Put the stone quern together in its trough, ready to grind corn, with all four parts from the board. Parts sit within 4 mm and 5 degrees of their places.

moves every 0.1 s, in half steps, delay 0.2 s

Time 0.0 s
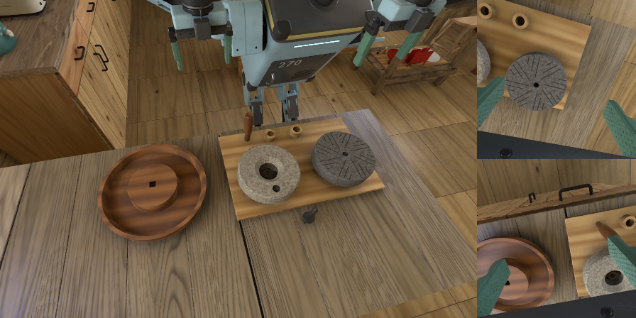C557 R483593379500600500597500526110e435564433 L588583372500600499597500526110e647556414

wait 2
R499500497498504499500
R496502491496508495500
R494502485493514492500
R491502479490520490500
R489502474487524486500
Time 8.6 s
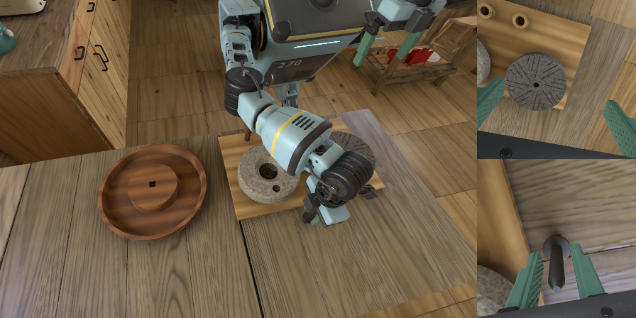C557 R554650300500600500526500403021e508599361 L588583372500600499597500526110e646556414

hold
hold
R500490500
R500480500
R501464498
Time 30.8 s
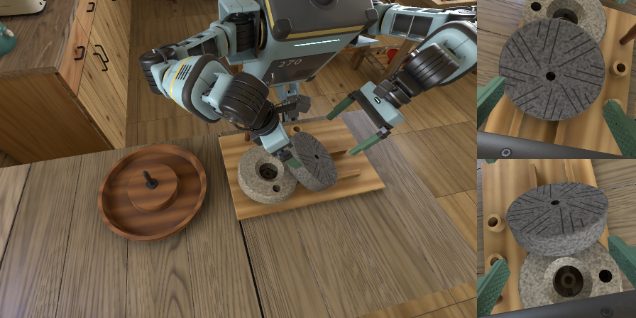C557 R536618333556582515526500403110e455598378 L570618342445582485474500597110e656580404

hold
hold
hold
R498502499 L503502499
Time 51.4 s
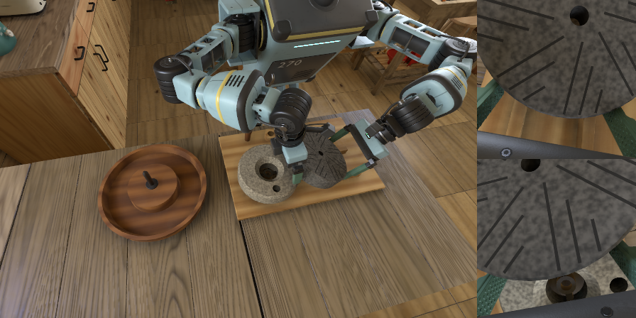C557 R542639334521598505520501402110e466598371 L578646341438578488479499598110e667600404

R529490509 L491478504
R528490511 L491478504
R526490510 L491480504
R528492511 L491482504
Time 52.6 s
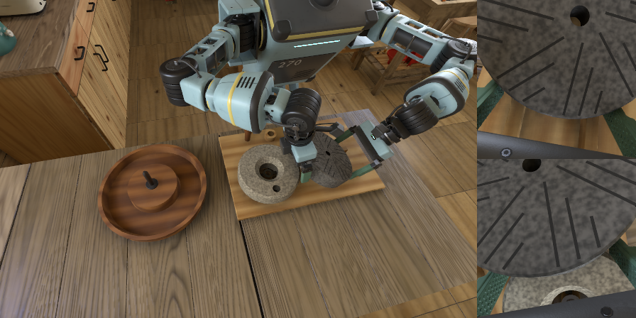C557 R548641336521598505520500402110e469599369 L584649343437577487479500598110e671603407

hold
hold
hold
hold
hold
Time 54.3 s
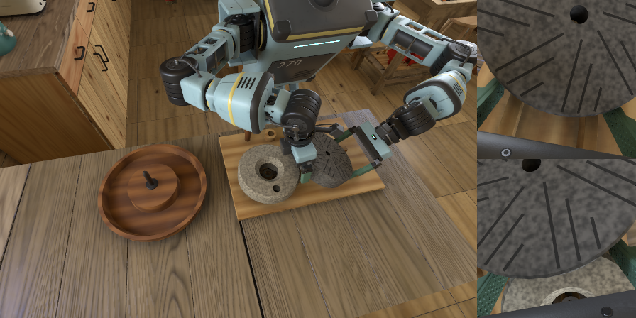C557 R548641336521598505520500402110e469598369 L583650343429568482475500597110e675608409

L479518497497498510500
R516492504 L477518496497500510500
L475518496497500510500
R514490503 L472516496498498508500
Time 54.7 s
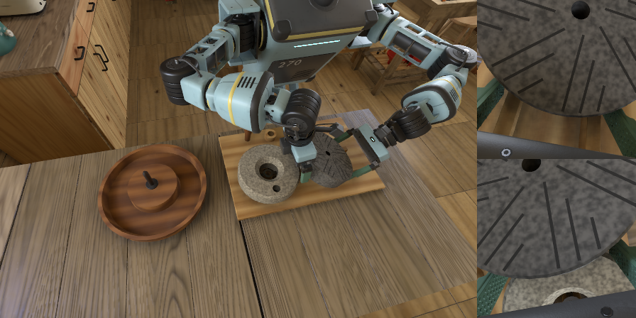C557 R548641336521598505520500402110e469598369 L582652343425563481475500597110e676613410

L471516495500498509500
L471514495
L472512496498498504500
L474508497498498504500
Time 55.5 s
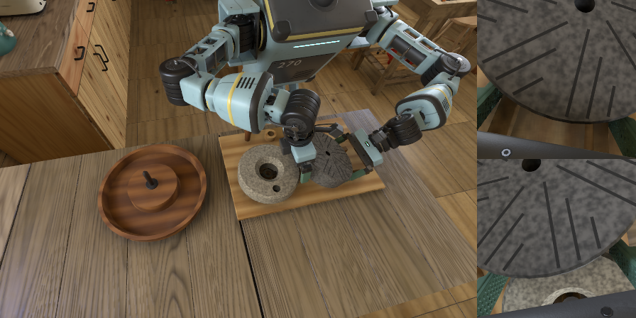C557 R548641336522598505520500402110e469598369 L579656343420557479474499597110e676617410

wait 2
L490494501
R514492503499498493500 L490492501
L490490501
R516492504499498493500 L490486501
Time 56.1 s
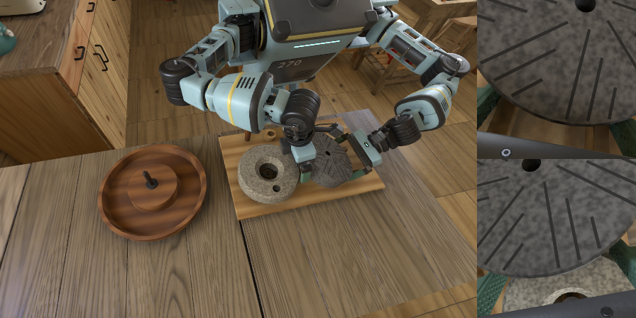C557 R548641336522597505520500402110e469598369 L579656342421557479474499597110e676617410

R519490503500498491500 L489482503
R519490503500498488500 L486478504
R517492502500498488500 L485474503501500503500
R516492504499498490500 L483468502
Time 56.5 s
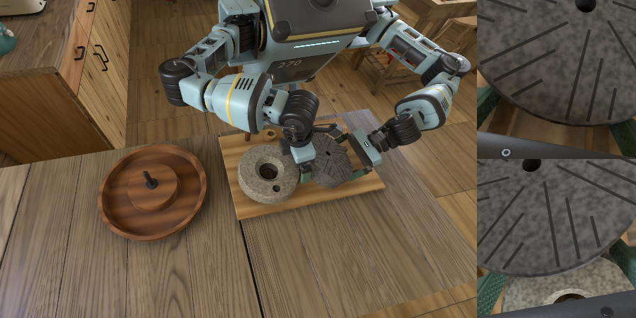C557 R549641336525597506521500402110e468599370 L579656343422558479473499596110e676616410

R516492504499500490500 L481464501
R516490504500500488500 L481460501498502504500
R516492504498500487500 L481458501
R517492507498500487500 L483458502498502504500
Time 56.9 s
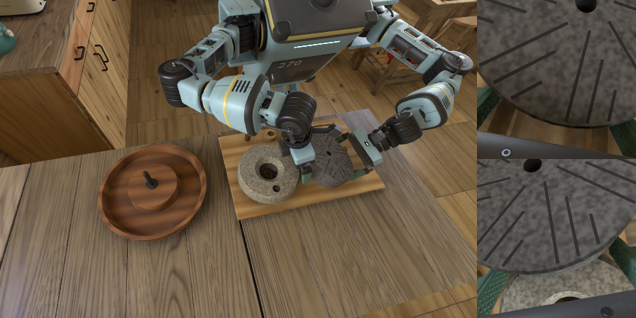C557 R549641335528596507521501402110e467600370 L580655343423560479473498596110e676614410

R517490507500500488500 L483458502
R517490507499500490500 L483458502497500505500
R517490507497500489500 L483460502498500504500
R517490507498500487500 L483460502498502504500
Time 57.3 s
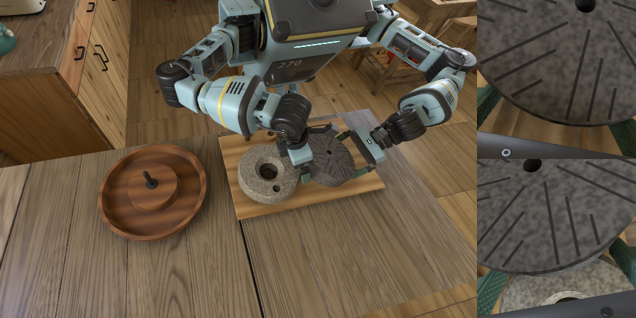C557 R549640335533594508521501402110e465601371 L580652343424562480473498596110e676611410

R517488507500500488500 L480462503498502504500
R517488507500500488500 L480464503
R517486507498500487500 L481462501497500505500
R517486507498500487500 L481462501498500504500
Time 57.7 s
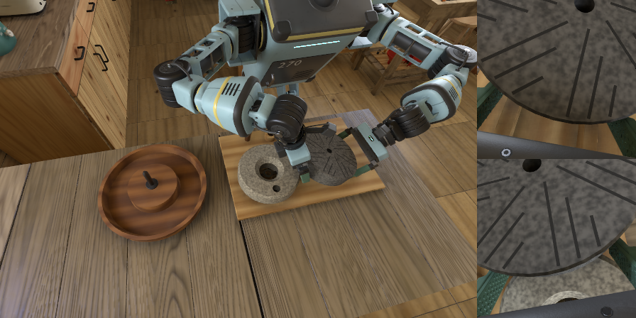C557 R549640336537592509521501402110e464602371 L581650343426565480473499596110e675609409

R517486507498500487500 L481462501498502504500
R518486505500500488500 L481462501498502504500
R518486505500500488500 L481462501498500504500
R517486507498500487500 L480462503498500504500
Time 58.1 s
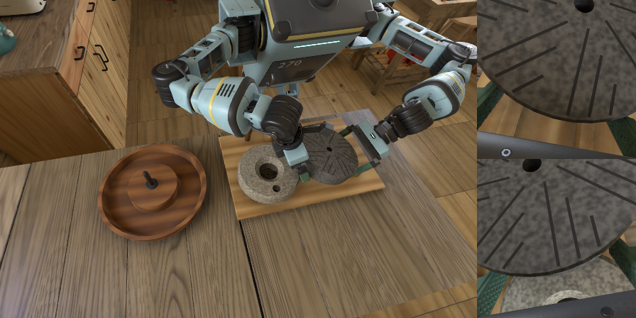C557 R548639336541591510521501402110e462603372 L581647343428566480473499596110e675606409

R517486507498500487500 L479464505498500504500
R519484508500500488500 L479466505498500504500
R519484506500500488500 L480466503498502504500
R519484506498500487500 L478468502499502502500
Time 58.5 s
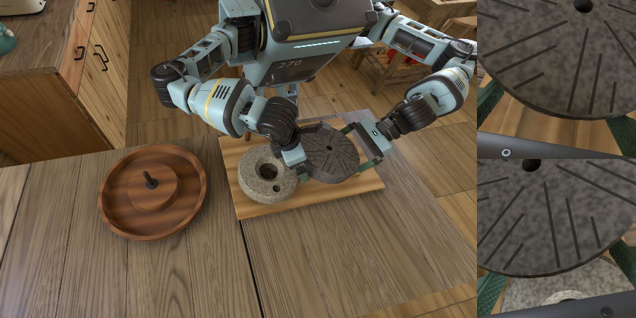C557 R548639336545589511522501402110e461604373 L581644343430568480472500596110e675603409

R517484507498500487500 L478466502
R519482508499500486500 L478466502498502504500
R521482507499500486500 L480466503498502504500
R519482506498500487500 L480468503499500502500
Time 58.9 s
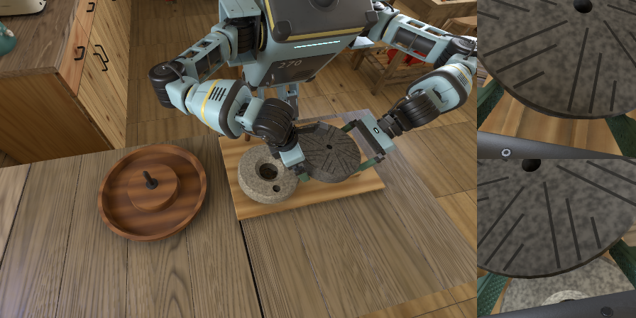C557 R548638335549587512521501402110e460605374 L581642343431570481473500596110e674601408

R519482508500500488500 L478468502
R519482508500500488500 L478468502498502504500
R519482508498500487500 L478468502498502504500
R520482509499500486500 L478468502499500502500
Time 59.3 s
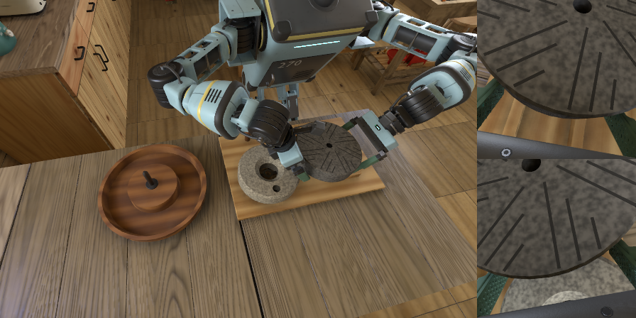C557 R548637335552584513521501402110e459605374 L581640343433572481473500596110e673598408

R520480509499500486500 L478468502499500502500
R521478507499500486500 L477468501e487480495
R519476506498500487500 L477470501498500504500
R519476506498500487500 L478470502499500502500
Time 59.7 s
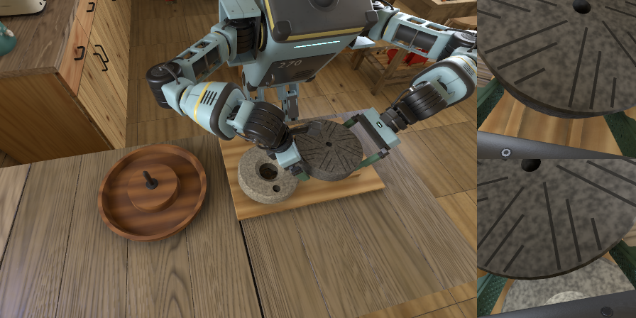C557 R548637336557581513521501402110e457606375 L581637343436574482473500596110e672595408

R520478509500500487500 L478474502
R519476506499500486500 L478472502498500504500
R519474506499500486500 L478470502
R519474508 L477470504
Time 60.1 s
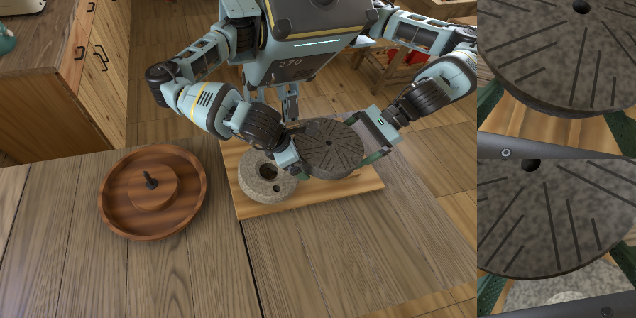C557 R548635335560579514521501402110e456607376 L581635343437576482473500596110e670593408

R519470508499500490500 L477470504499500506500
R517466507499500490500 L478472502
R518464505 L477474501
R517466507 L477476501
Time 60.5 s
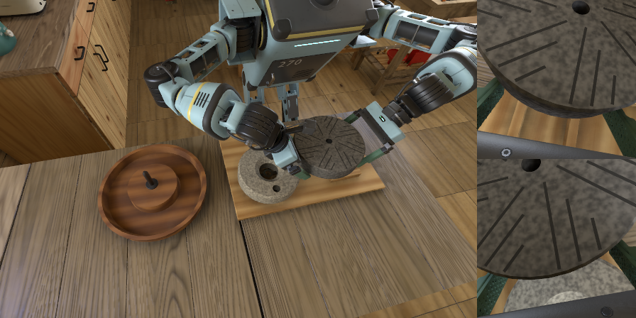C557 R548634335562577515521501402110e456607377 L581632343438576482473500596110e670591408

R517468507 L478476502
R519470508 L479476505
R519472508 L480478503
L480480503
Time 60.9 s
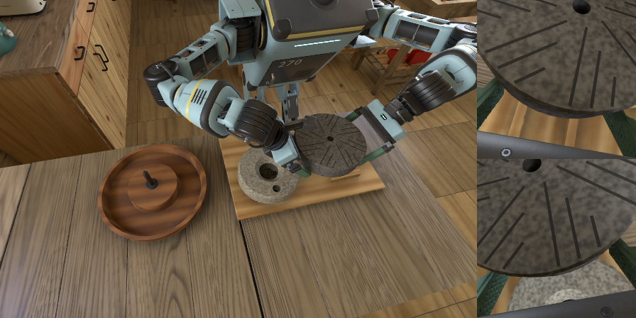C557 R547630335563577515521501402110e456606377 L580630343438576482473500596110e669590407

R519478508
hold
hold
R519482508
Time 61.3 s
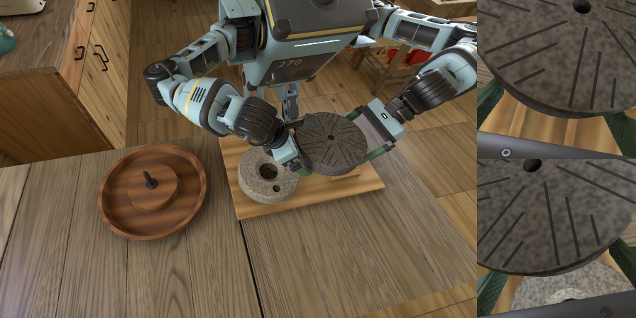C557 R547629335563576515521501402110e456605377 L580629343438576482473500596110e669590407

hold
hold
hold
L480482503
R521482507
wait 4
B500499500
B500497500
B499495500
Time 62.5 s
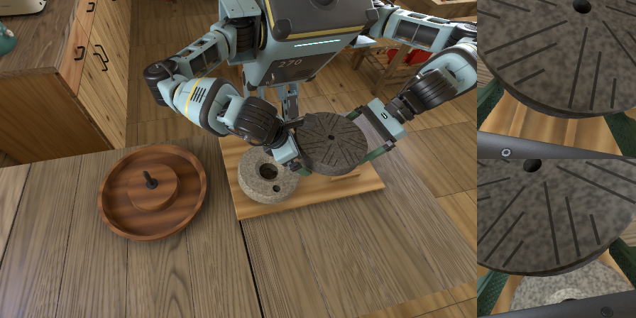C557 R547629335563576515521501402110e456605376 L580629343438576482473500596110e669590407

B499494500
B499493500
B499491500
B499490500
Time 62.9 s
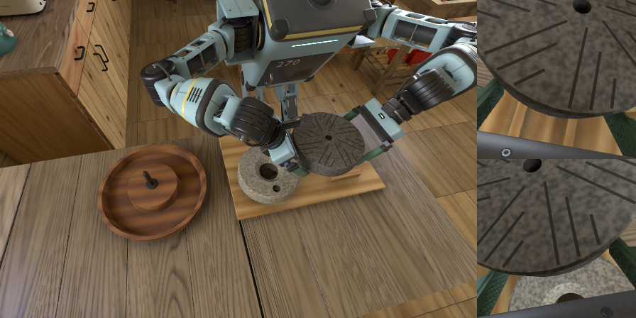C557 R545629335563576515521501402110e453605376 L577629342438576482473500596110e667590407

B499490500
B499490500
R520482509 B499490500
B499490500
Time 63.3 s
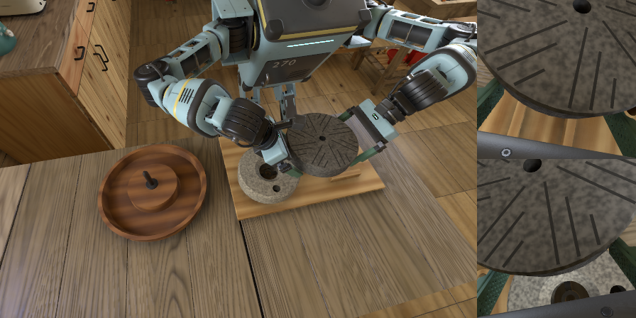C557 R540629334563576515521501402110e449605375 L573629341438576482473500596110e662590406

B499490500
B499491500
B499492500
B499493500
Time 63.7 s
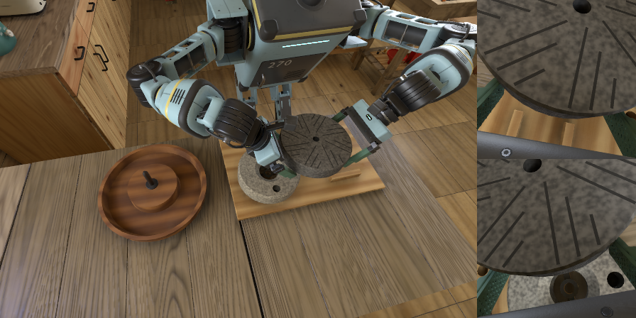C557 R536629333563576515521501402110e445605375 L568629341438576482473500596110e658590406

B499495500
B499496500
hold
hold
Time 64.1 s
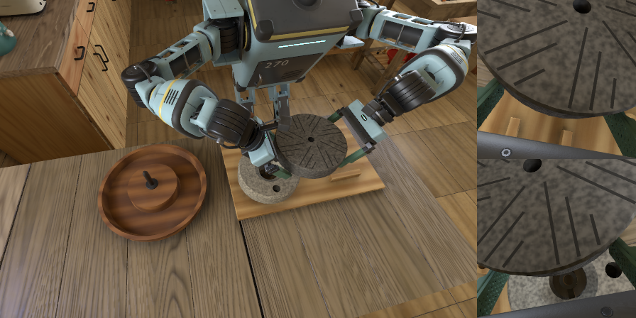C557 R533629333563576515521501402110e442605375 L566629341438576482473500596110e656590405

B500499500
B500497500
B500496500
B500495499
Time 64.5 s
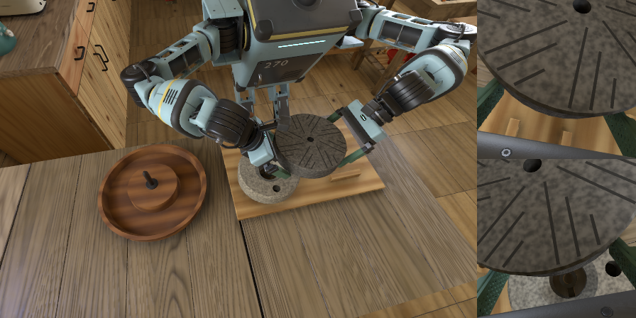C557 R533629333563576515521501402110e442605374 L566629341438576482473500596110e655590405

B499493499
B499492500
B499491500
B499490500
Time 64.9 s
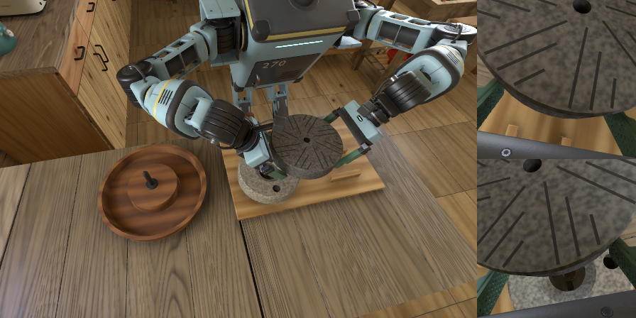C557 R530629333563576515521501402110e439605374 L563629340438576482473500596110e652590405

B499490500
B499490500
B498490500
B498490500
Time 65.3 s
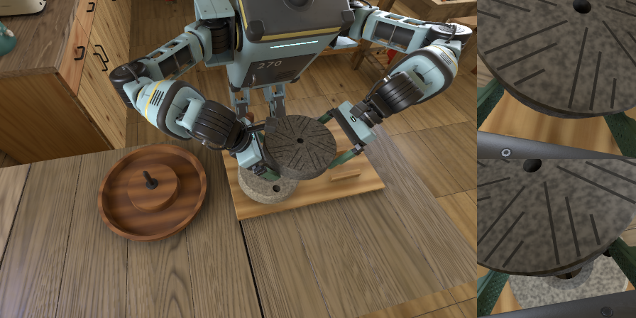C557 R525629332563576515521501402110e435605373 L558629339438576482473500596110e648590404

B499491500
B499491500
L481484501 B499492500
B500494500
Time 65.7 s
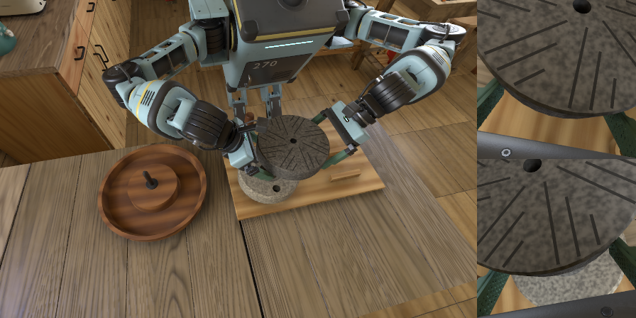C557 R522629331563576515521501402110e431605373 L555629339438576482473500596110e644590403

B500495500
hold
B499498500
hold
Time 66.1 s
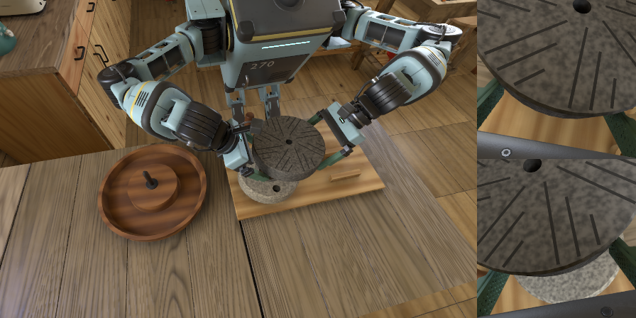C557 R519629331563576515521501402110e428605372 L552629338438576482473500596110e642590403

B500498500
B500497500
B500495500
B499494500
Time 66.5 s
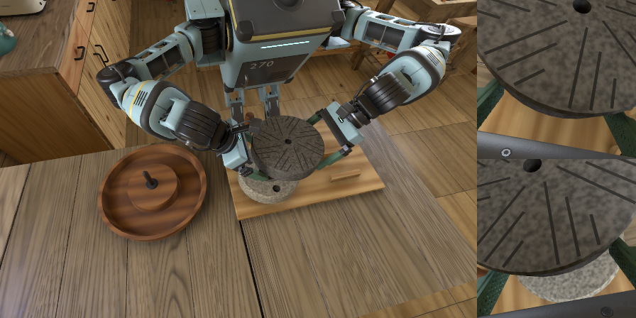C557 R519629331563576515521501402110e428605372 L552629338438576482473500596110e641590403

B499493500
B499492500
B499491500
B499490500
